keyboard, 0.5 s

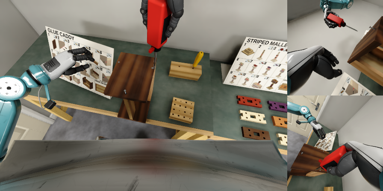R 39 194 293, 1 100 0, -79 0 61, 35, tips 16 21 124, 22 72 125, 5 72 125. L -207 355 328, 42 65 63, -62 72 -32, 21, tips 15 -29 124, 21 -64 126, 4 -65 125. Base. Head 0 62. Camera 1480, 0 88 47, 100 0 0

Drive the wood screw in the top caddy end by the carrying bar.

R> a54 r1 s50 q6 x15
